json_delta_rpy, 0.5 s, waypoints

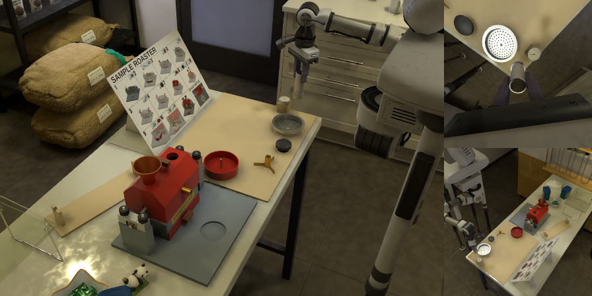R 599 -307 180, 0 0 -100, 87 -50 0, 31. Base. Camera 73 991 947, 43 -66 -62, -84 -55 0

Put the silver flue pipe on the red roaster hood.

{"arm": {"position": {"x": 22.8, "y": 128.4, "z": 49.6}, "rotation": {"roll": 0.0, "pitch": 0.2, "yaw": 1.4}, "grip": 0.00}, "base": {"forward": 0.2, "left": 0.0, "turn_left": 0.0}}
